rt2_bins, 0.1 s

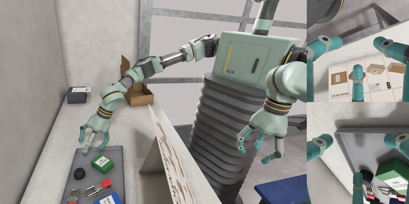R 702 -282 46, 45 -8 -89, -26 94 -22, 82, tips 0 -48 147, 43 25 147, -42 24 146. L 367 213 201, 0 -1 -100, 35 94 -1, 52, tips 0 34 147, 30 -17 147, -30 -17 147. Base. Camera 895 287 549, -62 -65 -44, -75 66 8

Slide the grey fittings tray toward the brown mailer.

0 122 116 128 128 129 125 76 128 128 128 128 128 128 128 128 128 128 128 128 128 128 128 160 128 128 128 128 128 128 128 128 128 128 128 128
